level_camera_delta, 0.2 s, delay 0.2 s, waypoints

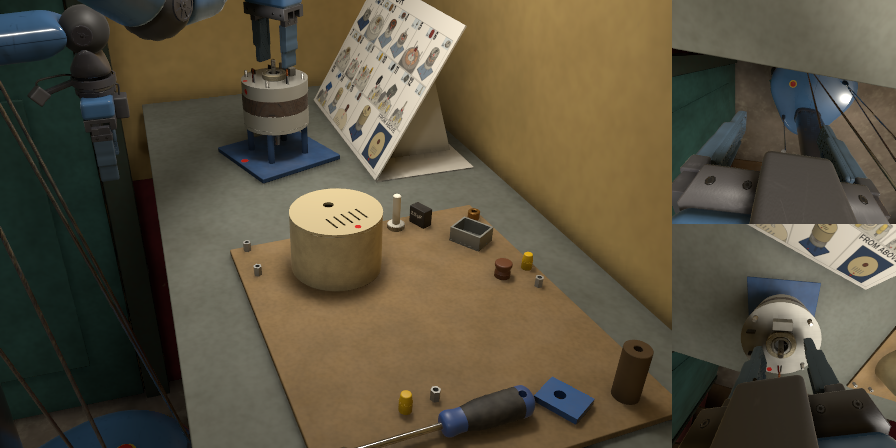R -109 361 1185, 1 100 1, 78 0 -62, 51. L -393 502 1060, 0 100 0, 27 0 -96, 94. Base. Camera 1406, 0 51 86, 100 1 0

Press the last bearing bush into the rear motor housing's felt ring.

R570490460505512497487 L500501500 B500500500
